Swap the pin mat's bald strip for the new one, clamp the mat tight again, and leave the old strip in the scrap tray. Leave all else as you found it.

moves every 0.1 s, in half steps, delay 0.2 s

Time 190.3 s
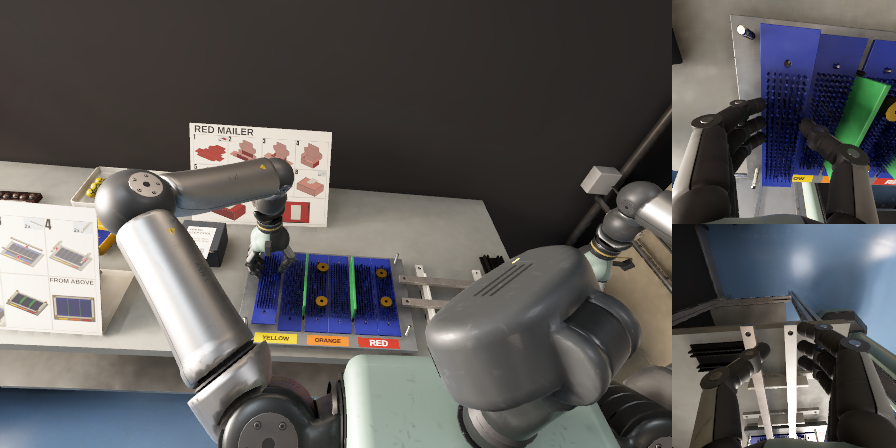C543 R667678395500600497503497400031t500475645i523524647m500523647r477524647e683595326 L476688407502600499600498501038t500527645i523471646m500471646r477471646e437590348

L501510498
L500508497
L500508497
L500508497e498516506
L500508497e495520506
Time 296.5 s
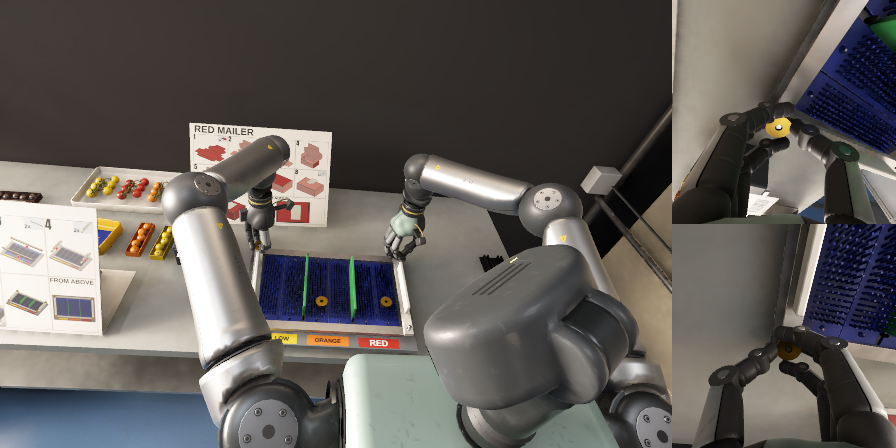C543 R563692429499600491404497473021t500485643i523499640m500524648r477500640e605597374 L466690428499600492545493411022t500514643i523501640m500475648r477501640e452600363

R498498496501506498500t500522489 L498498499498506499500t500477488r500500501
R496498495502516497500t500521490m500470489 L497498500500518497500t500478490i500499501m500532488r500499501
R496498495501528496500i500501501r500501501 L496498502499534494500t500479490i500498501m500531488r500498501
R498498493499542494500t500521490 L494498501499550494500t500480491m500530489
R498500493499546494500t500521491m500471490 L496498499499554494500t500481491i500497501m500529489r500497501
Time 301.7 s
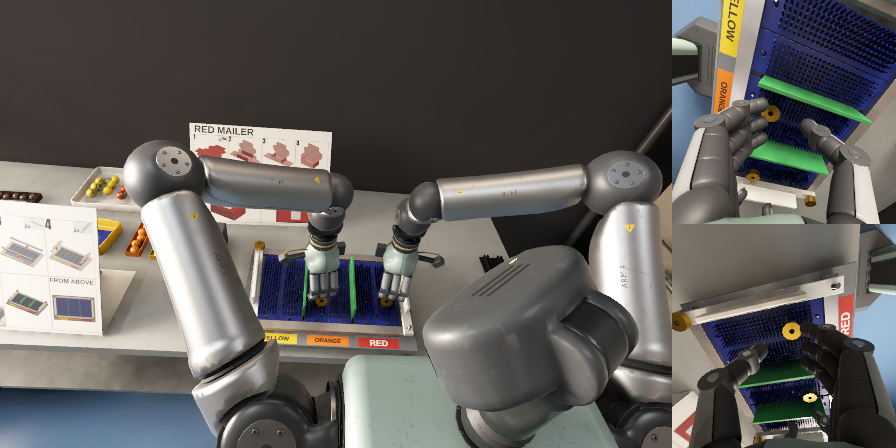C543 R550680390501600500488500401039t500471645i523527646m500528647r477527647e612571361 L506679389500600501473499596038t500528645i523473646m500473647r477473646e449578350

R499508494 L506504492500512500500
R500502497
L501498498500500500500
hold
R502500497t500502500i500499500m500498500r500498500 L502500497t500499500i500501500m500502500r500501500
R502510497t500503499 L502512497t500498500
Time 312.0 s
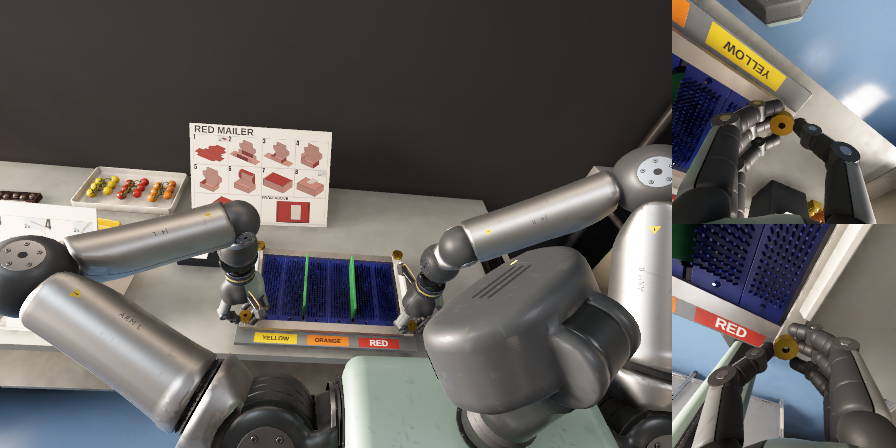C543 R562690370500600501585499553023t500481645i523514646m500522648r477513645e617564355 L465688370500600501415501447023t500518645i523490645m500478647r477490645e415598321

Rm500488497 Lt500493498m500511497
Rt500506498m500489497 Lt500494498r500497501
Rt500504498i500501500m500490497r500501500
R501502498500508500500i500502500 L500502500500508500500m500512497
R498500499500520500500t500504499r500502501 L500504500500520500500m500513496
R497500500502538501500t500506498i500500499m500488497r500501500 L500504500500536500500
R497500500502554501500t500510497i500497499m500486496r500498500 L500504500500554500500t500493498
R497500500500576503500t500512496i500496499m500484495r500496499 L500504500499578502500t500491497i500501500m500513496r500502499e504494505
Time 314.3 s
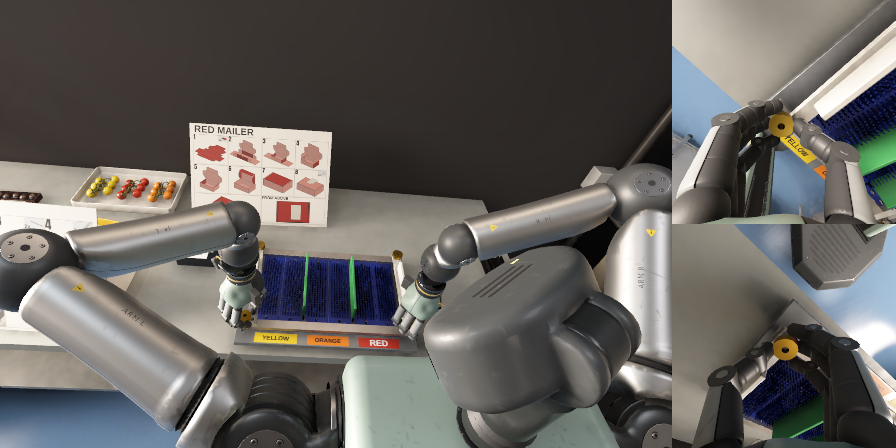C543 R563690370500600502422501437023t500480646i523513645m500521647r477512645e627577363 L466688371500600502577498563023t500518645i523490645m500478647r477489645e416595321

R501500496502614504500 L501504496500616503500e494514501
R501500496502612504500t500508497m500489497 L498504496499614502500
R501502496500580503500 L498504496499582502500
R500500497500534500500 L500504497500536500500t500492497m500514496
R500500497500508500500 Lt500491497
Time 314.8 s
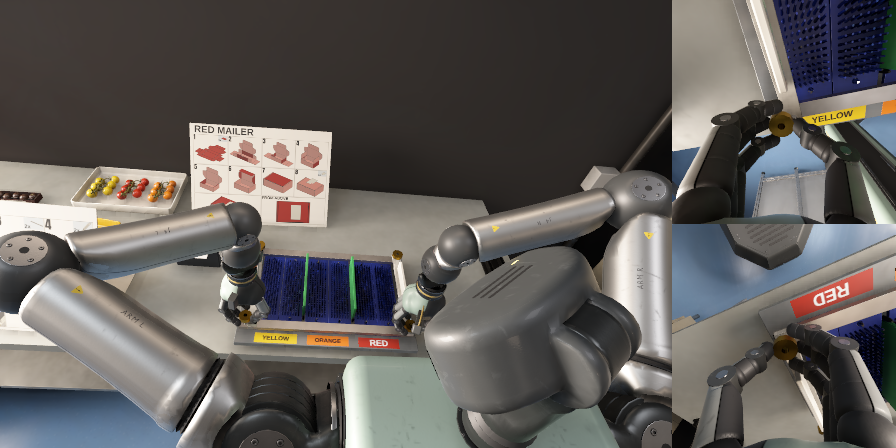C543 R563690370500600503404499529023t500480645i523512645m500521647r477512645e629582365 L467688370500600503596501471023t500518645i523490645m500478647r477489645e415596320

Rm500487496
Rt500508498m500488497 Li500501500m500513496r500501500
R500498497500496500500t500503499m500495499 Lt500496499m500506499
R500496497t500499500m500501500 L497502498502498501500t500501500i500499500m500500501r500499500
R498494499500492500500i500501500r500501500 L497502498502492501500m500499500
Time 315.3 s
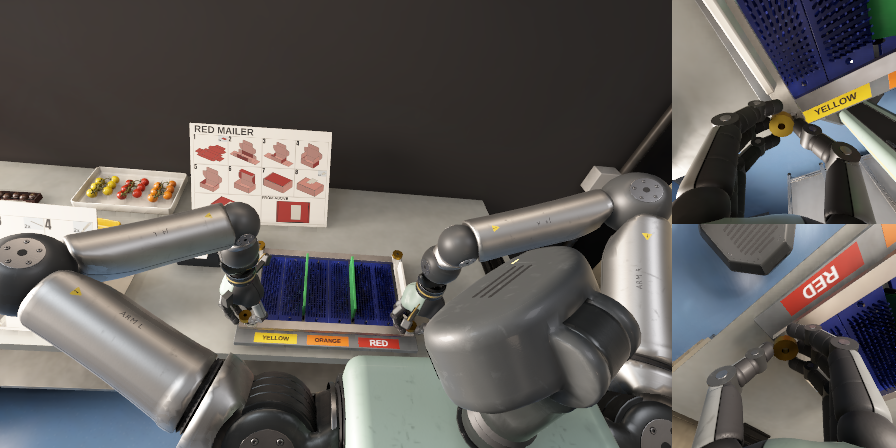C543 R563690370500600503415499553023t500481645i523512645m500521647r477511645e629583366 L466688370501600502585501448023t500518645i523490645m500478647r477489645e415596320

R498494499500488500500t500499500 L497500498499488502500t500501500i500498500r500498500
R497492500500472500500i500502500m500501500r500502500e494488495 L498498499500472500500t500501500i500498500m500499499r500498500
R497492500500450497500t500499500i500503500m500502500r500503500 L498496499500450500500t500501500i500497500m500498500r500497500
R498494499500426497500t500495499i500508500m500505499r500508500 L498494499500426500500t500505500i500493501m500494500r500493501e502496501
R501496498500402497500t500495499i500509501m500504499r500510501 L500496497501402498500t500505499i500490501m500495500r500490501
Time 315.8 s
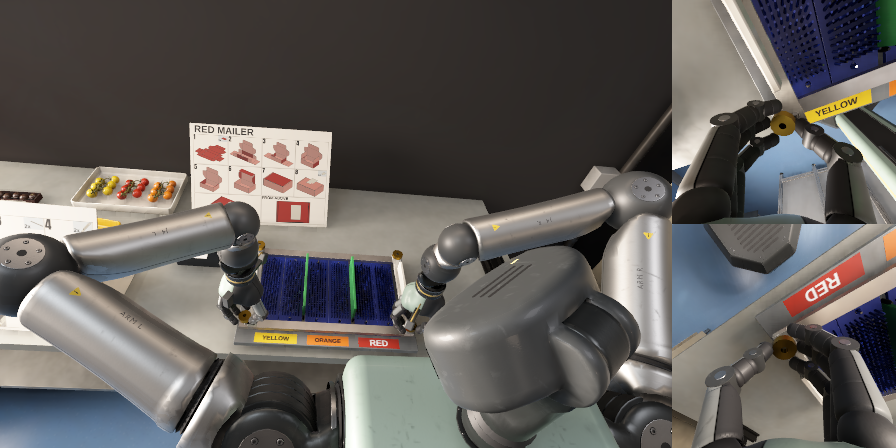C543 R562689370500600502411499545027t500478646i523513645m500522648r477512645e628581365 L466688370500600502589501455026t500521645i523489645m500477647r477489645e415596320

R501498498500392497500i500508501m500501499e493484492 L502498497501392498500t500505499i500491501m500497500r500491501
R502500497500390497500t500499499i500505501m500499500r500505501 L502498497501392498500t500502500i500493501m500501500
R502498497500390497500t500501500 L502498497501392498500m500502500r500496501e504498505
R504498498500390497500r500502500 L504498498500390497500m500503500
R504500498500390497500m500499500e489484491 L504498498500390497500t500499500m500503500
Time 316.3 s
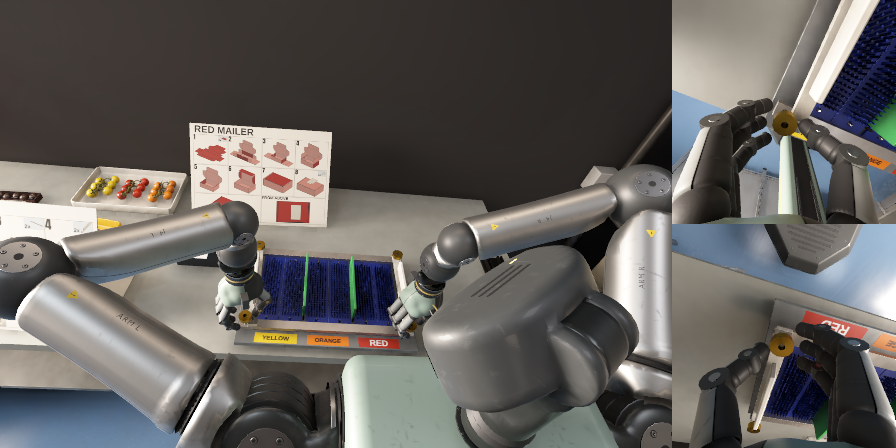C543 R562689370500600503411501454036t500473645i523522646m500526647r477522646e627577363 L465687370500600503589499545037t500527645i523478646m500472647r477478646e414598319

R504500498501390496500r500501500 L504498498500388500500
R502498497501390496500 L501498498500388500500e502496504
R501498498498388496500 L501498498501388498500
R503498500498388496500e487484490 L503498500501388498500
R503500500500392497500 L504500498500392497500
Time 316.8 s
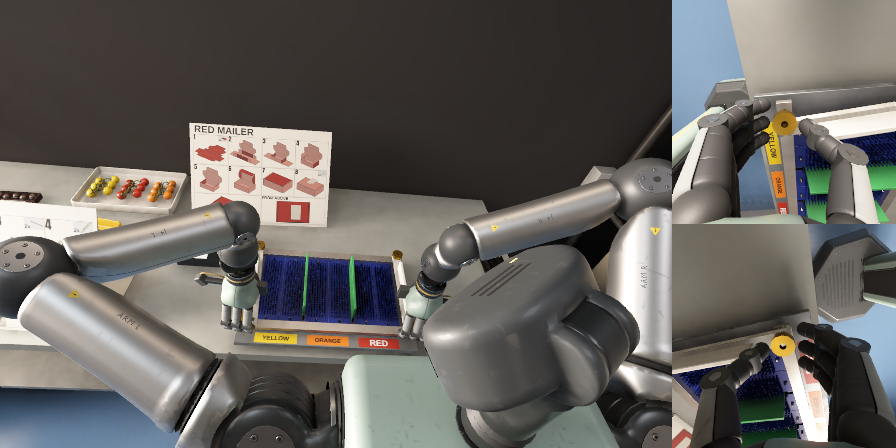C543 R562689370500600503485503401033t500474645i523523646m500525647r477524646e625573361 L466687370500600502515498599033t500527645i523476647m500476647r477476647e414598320

R502500497500390497500 L503498500500390497500
R502498497500390497500e487484490 L501498498501390498500e503500502
R503498500500390497500 L501498498501390498500
R503498500500388497500 L501498498501388498500
R501500498500390497500e483486489 L503500500500390497500e504500505
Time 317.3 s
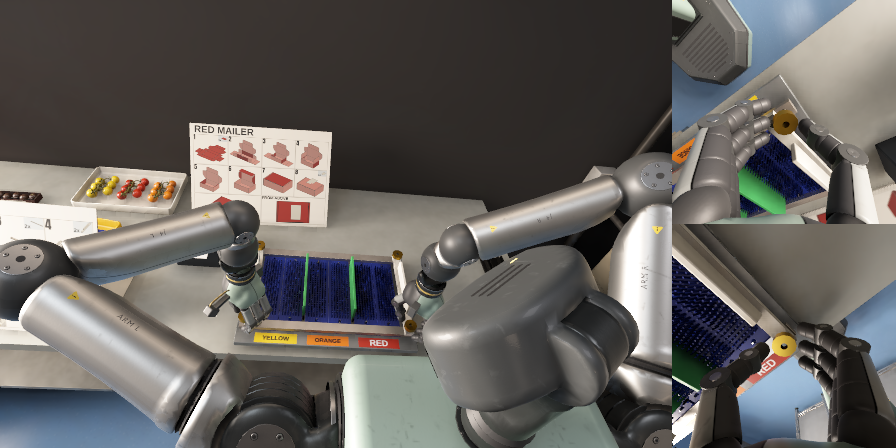C543 R562689370500600502578501438033t500474645i523523646m500525647r477524646e622568358 L466687370500600502421499562033t500526645i523476647m500476647r477476647e414599320

R500500500500390497500 L503500500500390497500
R501504498500412497500 L501502498500412500500
R501508498501442498500 L501506498500442500500
R501506498500470500500 L501506498500470500500
R503502500500490500500 Li500498501
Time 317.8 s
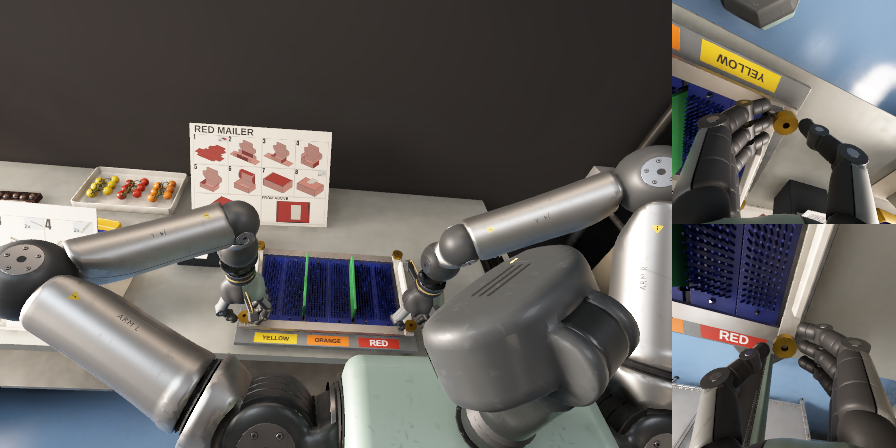C543 R562689370500600502591499542033t500474645i523523646m500525647r477524646e618565355 L466688370500600502409501458033t500526645i523477646m500476647r477476647e414600321

L499504502500498500500
Lm500498501r500502500
Lm500497501
hold
hold
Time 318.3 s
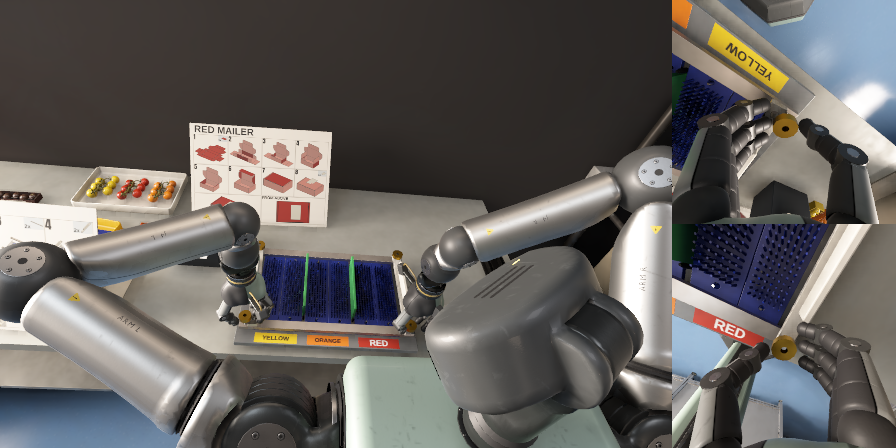C543 R563690370500600503584499554033t500474645i523523646m500525647r477524646e618565356 L466688370500600503415502447031t500526645i523476647m500478646r477475647e414601321

Lm500496501
hold
Lm500495502r500502500
hold
R501498498500502500500t500503500i500498500m500497500r500498500 Lt500497500i500503500m500500501r500501500
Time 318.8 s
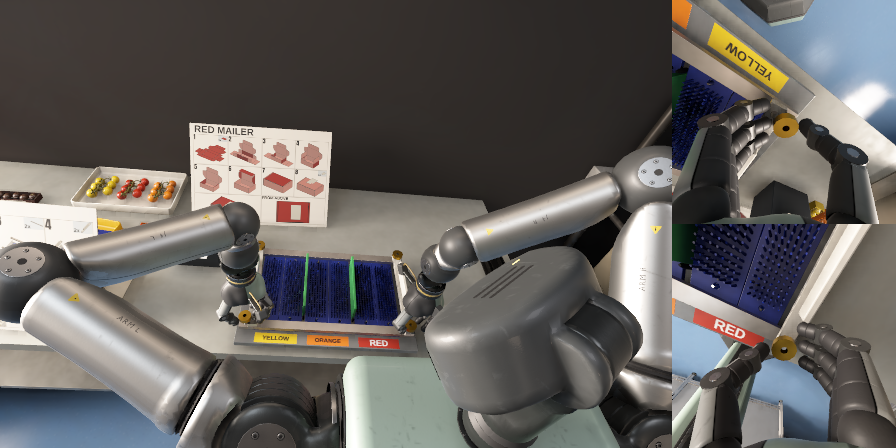C543 R563690370500600503584499553033t500474645i523523646m500525647r477524646e618565356 L466688370500600503415502447031t500526645i523476647m500478646r477475647e414601321

R498500499500506500500t500505500i500496500m500495500r500495500 L497502500499504502500t500495500i500506500m500503501
R498500499500508500500t500505500m500495500 L494504501499508502500t500495500m500504501
R498500499500508500500t500505500i500496500m500499500r500495500 L494504501500508500500t500498500i500506500
R498498496500510500500t500501500i500496500r500495500 L494504498500510500500t500501500i500501500m500505500
R497498498500516500500t500504499i500499500m500497499r500499500 L494504498499516502500i500501499m500506500r500499500
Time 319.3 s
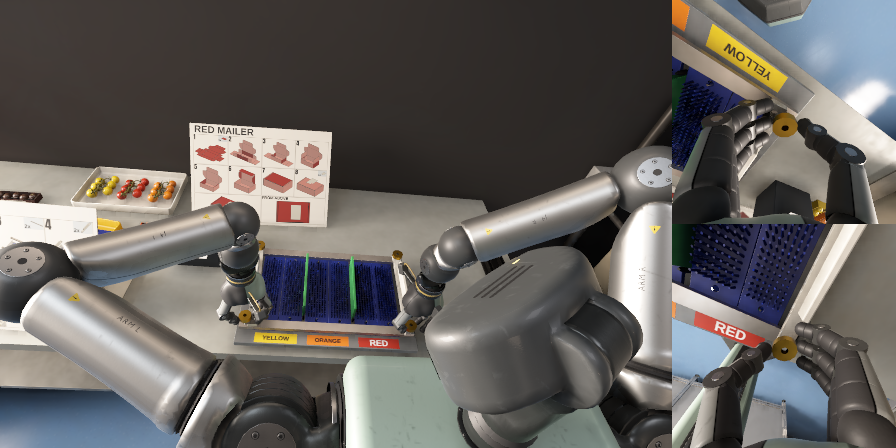C543 R562690370500600503586499550027t500477645i523521646m500522647r477521646e617565356 L466688370500600503413502450028t500523645i523479647m500478647r477476647e414601320

R497500498502530501500t500518492i500493497m500488496r500493497e499502502 L494504498498530503500t500488496i500509497m500507498r500506498e505492506
R498500499500550503500t500530484i500486494m500481493r500486494 L497504498499550504500t500473488i500518494m500514495r500514496
R500498497500572503500t500526487i500488496r500488495 L498504496499574504500t500462479i500526490m500521492r500520493
R503498500500592503500t500523489m500479493e511512509 L498504496499596504500t500466480i500528489m500522491e504494505
R506498499502604504500t500523488i500497499m500475491r500498500 L500504497499608504500t500468482i500533487m500524490
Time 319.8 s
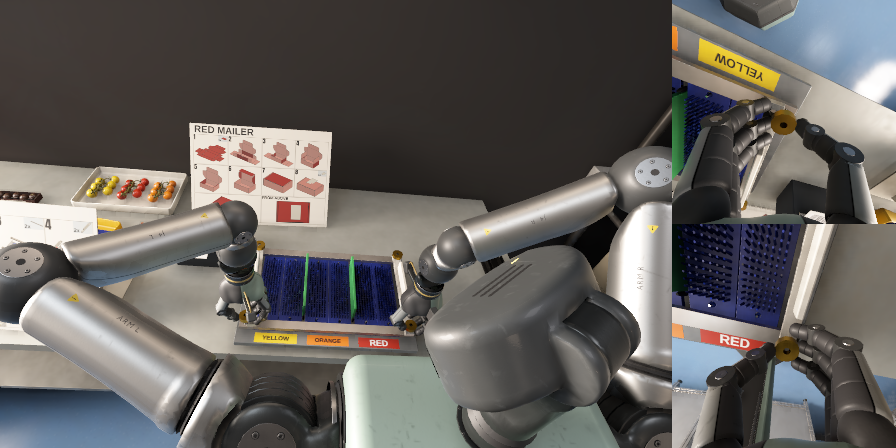C543 R562690370500600503596499527022t500483643i523512644m500523647r477512644e618566356 L465688371501600503404502472023t500520644i523476648m500480647r477482645e413600320

R507498498502612504500t500523488i500497499m500473491r500497499 L505504496499616504500t500473485i500508498m500530489r500504499e504492508
R507498498501612506500t500522490r500498500 L507506490499616504500t500478488i500494505m500528491r500501501
R506498495501612506500t500519491i500500501m500475492r500499500e514516511 L506506489499614504500t500481491i500486508m500528492r500498502e505494506
R505498494501612506500t500517492i500502501m500478494r500501501e514514508 L504508488499614504500t500484493m500527492r500497502e507492508
R503498492502610504500t500516493i500504502m500481495r500503502e513516510 L503508490499614504500t500487495m500525493r500496502e505494506
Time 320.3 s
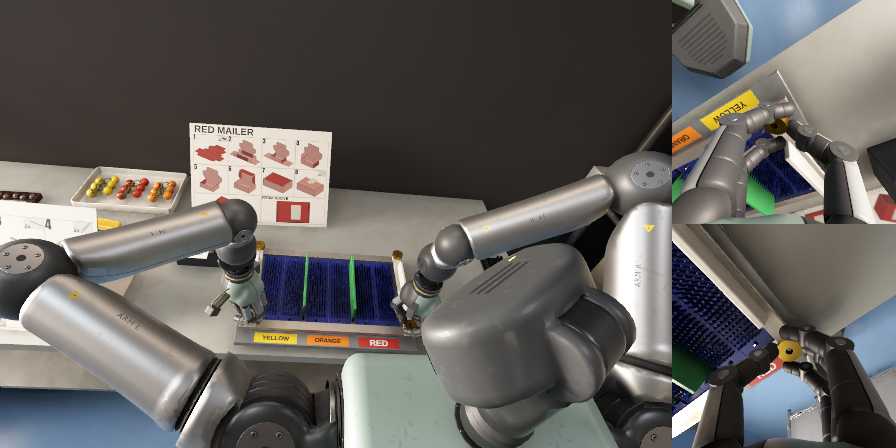C543 R562690371500600503576502435022t500486643i523504641m500525647r477504641e621570359 L465688372501600504423498564021t500510640i523501640m500472648r477497640e414599320

R503498492502610504500t500513495i500504502m500483496r500504502e513518510 L503506490499614504500t500490496i500495501m500524492r500495501e505496506
R502498491504612505500t500511496i500505502m500484496r500505502e514518511 L503504490499616504500t500492497m500523493r500495501e504496505
R500498493504612505500t500509497m500486497r500505502e511518511 L501504488499616504500t500494498i500498500m500523493r500495501e504496505
R499500494501610506500t500508496i500504501m500487497 L499504489499612504500m500529490e502496504
R499500494501612506500t500508497i500504501m500488497r500503501 L497504490499614504500t500489496r500499501e500498503
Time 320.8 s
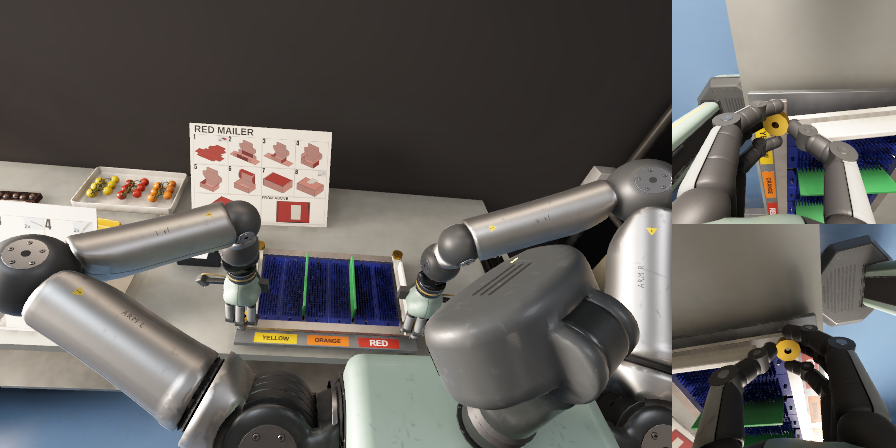C543 R563690371500600503480503402023t500484645i523508643m500524647r477507643e625574361 L467688372501600503519497598022t500512642i523491645m500473648r477492642e415598321

R498500496502610504500t500508497r500503501 L498504493500614503500t500485494e503494500
R498500496502610504500t500510497i500501501m500488497 L498504496500614503500t500483493m500523492r500501500
R498500496502614507500t500512495i500499500m500487496r500499500e510516507 L497504498500616503500
R500500497502612507500t500513494 L495504496499614504500t500484493
R498500499501612506500i500498499m500486496 L495504496501614506500t500486494i500505498m500521492
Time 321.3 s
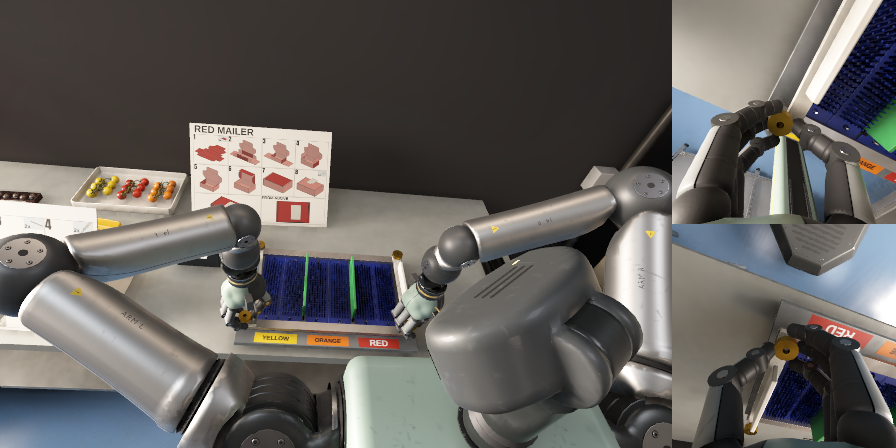C543 R563690370501600503409502459023t500482645i523512645m500522647r477511645e627579364 L467688370500600504591498541022t500517644i523490645m500477647r477489644e415596320

R497500498500594503500t500512495e500512507 L496504499500596503500e502498501
R498500499502550501500t500513495i500498499m500485495r500498499 L497504500500552503500
Rt500514495i500498500m500483495 L497504500502518501500t500485494m500523492
Rr500498499
Li500499500
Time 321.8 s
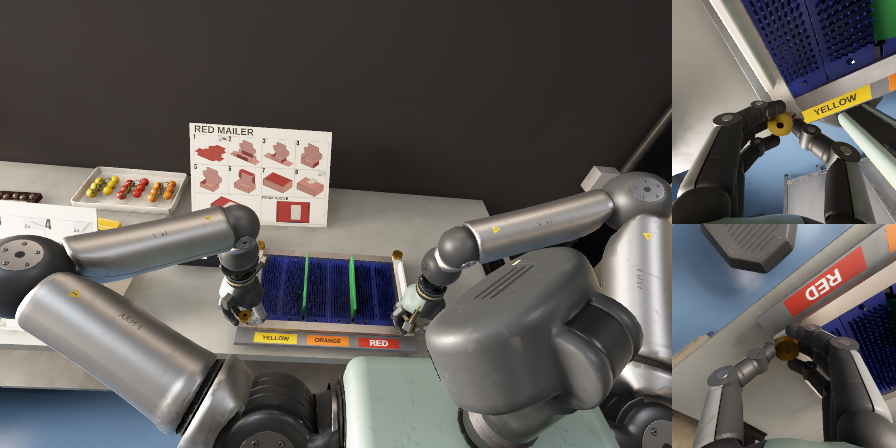C543 R563690369500600504415498552022t500483644i523511644m500523647r477510645e628582366 L466688369500600504586502449022t500516644i523493643m500477647r477489643e415596319

R499498502t500509497m500490498r500499500 Lt500491497i500499500m500514496
R499498502500498500500t500501500i500501500m500498500r500501500 L497502500500500503500t500498499i500500501m500503499
R498498503500494500500t500499500m500501500 L496502502500496503500t500501500i500499500m500499500r500499500
R496496502500490500500i500502500 L496500502500492500500
R496494502500478500500t500500499i500502500m500501500r500502500 L496498502500480500500t500501500m500499500r500498500
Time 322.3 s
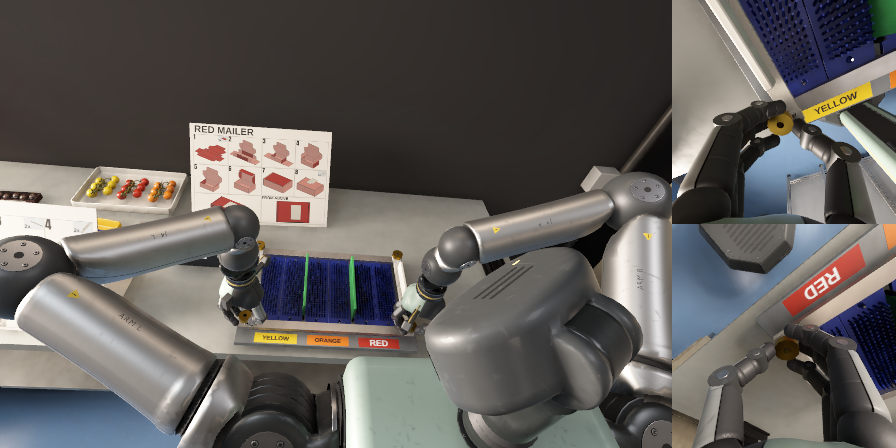C543 R563690369500600504415498552024t500482645i523510644m500523648r477510644e629582366 L466688369500600504586502449024t500517644i523493644m500476647r477489643e415596319

R496492502501458498500t500500499i500502500m500502500r500502500 L496496502500460500500i500498500m500499500r500498500
R499492502500434497500t500498499i500505500m500504500r500505500e495484494 L499494502501436498500t500502500i500496501m500496500r500495501
R500494500498408496500t500497499i500509501m500504499r500510501e493482492 L501496498501412498500t500504500i500489502r500492502
R501496498501392496500t500497499i500510502m500502499r500510502 L501498496501396498500t500505500i500487502m500498499r500491502
R501498498501388496500t500497499i500508502m500499499r500508502e493486492 L502498497501390498500t500505500i500489502m500501499r500492502e502500504
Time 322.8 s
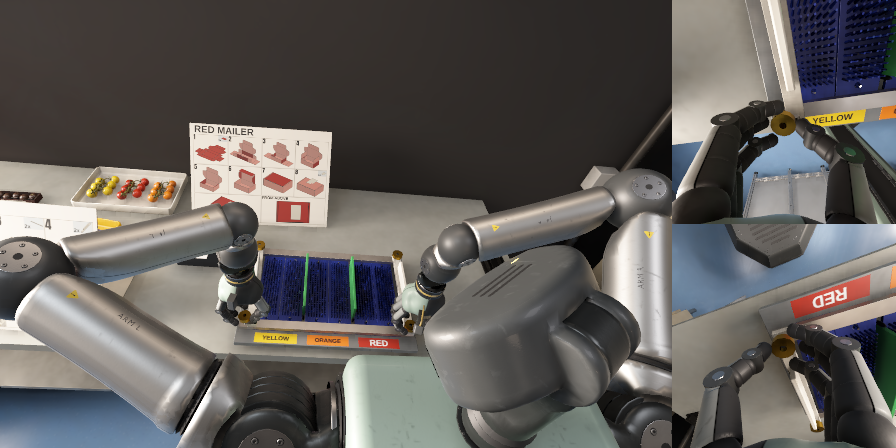C543 R562689370500600503401500515032t500476645i523513644m500526648r477513644e628580365 L466688370501600504599500487031t500522644i523490644m500474647r477486644e414597319

R502500497499390494500t500498500m500498500r500505502 L504498498500390497500t500502500i500493501m500503499
R502500497499390494500t500500501i500503501m500497500r500503501e492484491 L504496498500388497500i500496501r500497501e502498504
R504500498499390494500 L504498498500388497500m500502500
R504498498499390494500e493486492 L504498498502390497500
R504498498498390496500i500501500 L503498500502390497500
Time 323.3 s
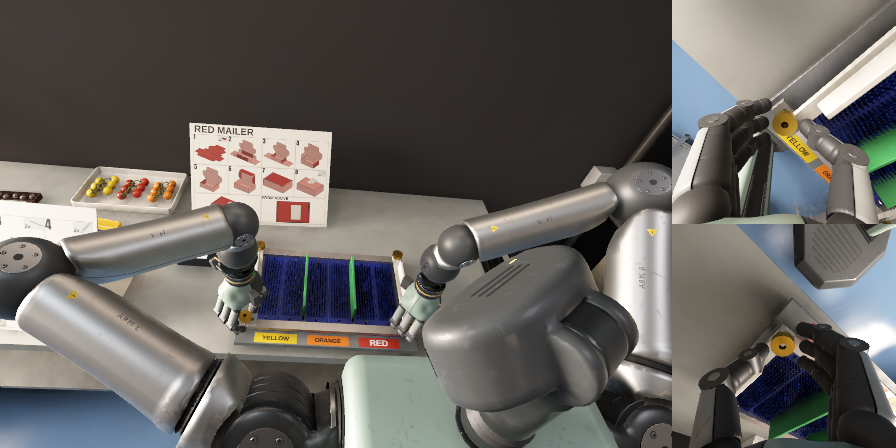C543 R562689370500600504439503421034t500474645i523523646m500525647r477523647e626576362 L466687370500600503561497579034t500527644i523477646m500475646r477477646e414597319

R502498497498390496500e490484493 L503498500500392497500r500499500e504498505
R503498500501390496500 L503498500500390497500i500499500
R503500500501388496500 L501498498500388497500
R501500498499390494500e487486490 L501500498500390497500e500500503
R501498498499390494500 L501498498500390497500
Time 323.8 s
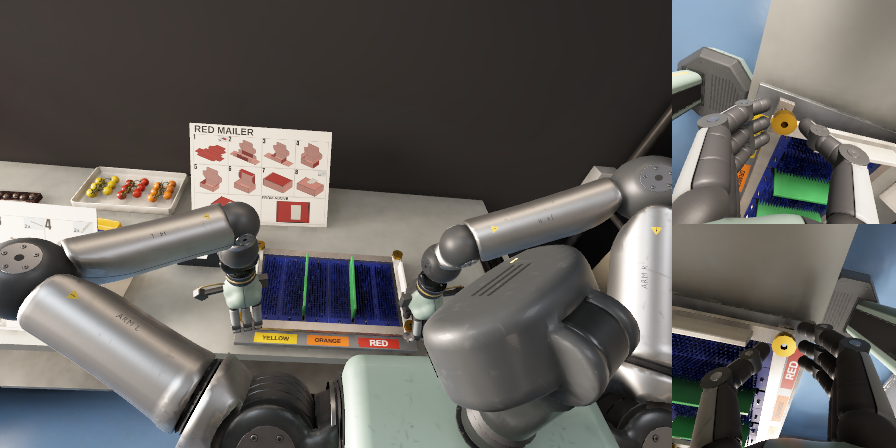C543 R562689370500600504529504404033t500474645i523524647m500524647r477524647e624572360 L466687370500600504471496596033t500526644i523476646m500476646r477476646e414598320

R501498498499388494500e487484490 L501498498501388498500
R503498500498390496500 L501498498501390498500
R503498500498390496500e487486490 L503498500501390496500e500500503
R501500498501390496500 L503500500501390496500
R501502498501400496500 L500502500501400498500
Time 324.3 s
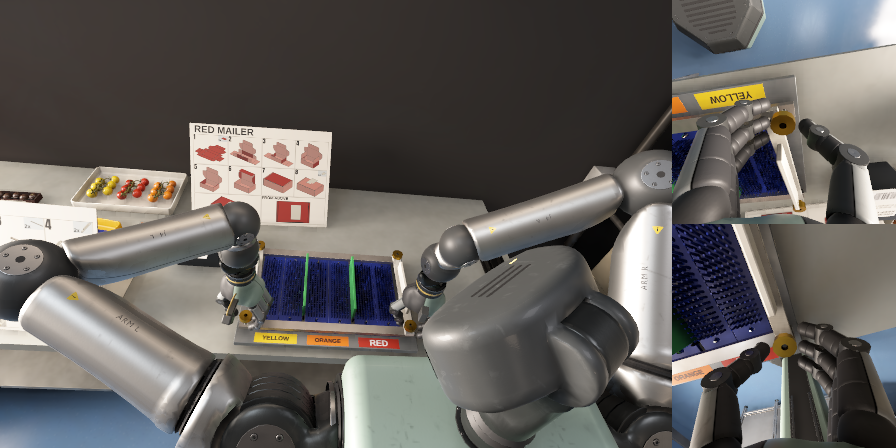C543 R562689370500600503599500488032t500474645i523524647m500524647r477524647e621568357 L466687370500600504401499512033t500526644i523476646m500476646r477476646e414599320

R501506498500428497500 L500506497501428498500
R501508498498460499500e490500500 L501506498501458498500
R501504498500484500500
R500500500 L499504502500496500500
Lm500498501r500502500
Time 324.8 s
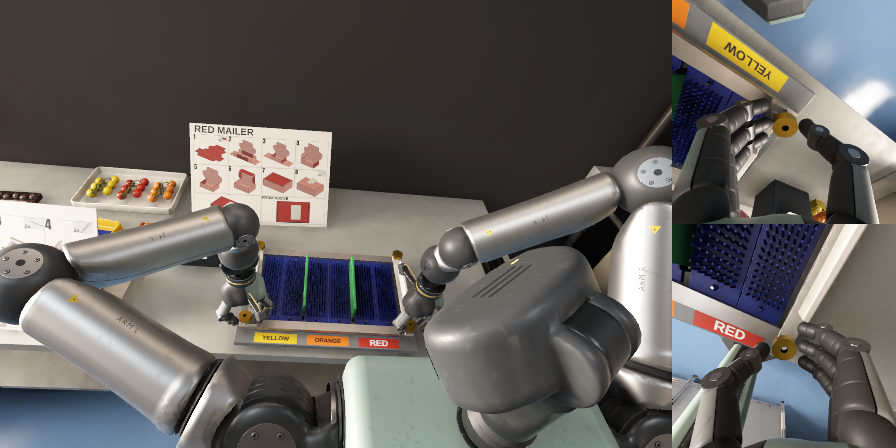C543 R563690370500600504585498553032t500474645i523524647m500524647r477524647e618565356 L466688370500600504415502447032t500526644i523476646m500477646r477474647e413601320

hold
L499502502r500503500
Rt500502500i500499500m500499500r500499500 Lr500502500
R501500498500502500500t500506500i500495500m500495500r500495500 L497502500499502502500t500496500i500504500m500502501r500504500e504494505
R500500497500506500500 L496502499499506502500t500493500m500503501r500505500e505492504
R500498497500510500500t500506500i500495500m500495500r500495500 L496502499499508502500t500496500i500504500
R498498496500510500500t500500499i500495500m500499500r500495500 L496504499499508502500t500501500i500504500m500504500r500506499
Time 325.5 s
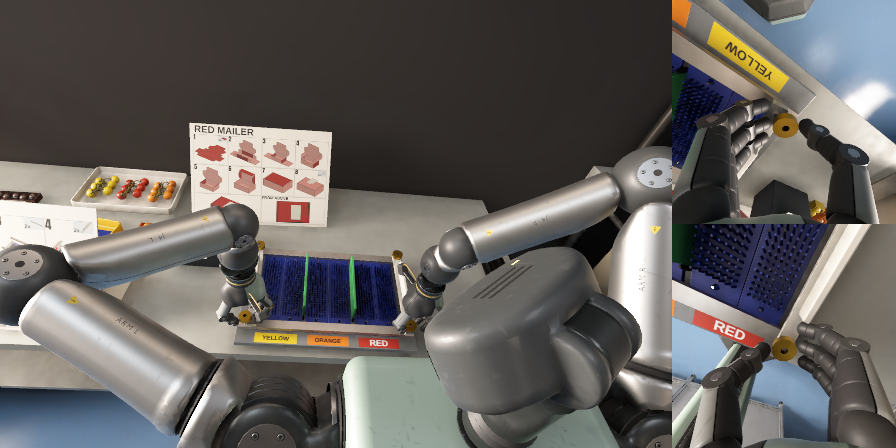C543 R562690370500600504585498553031t500475645i523524647m500524647r477523647e617565356 L466689370501600504415503447031t500526644i523476646m500478646r477475647e413601320

R497500498500514500500t500512495i500495498m500492497r500495498 L496504499499514502500i500504500m500505500r500506499
R497500498500520503500t500525488i500489495m500484494r500488495 L494504498500522503500t500502500i500499500
R498498499500538503500t500528486i500488494m500482493r500488494 L495504496500540503500r500505500
R501498498500562503500t500519492i500493498m500483495r500493498 L495504496499562504500t500497499i500504499m500501500r500501500
R503498500502584504500t500514495i500500501r500500501e508510509 L498504496499584504500t500482493i500513496m500509497r500507497e505492506
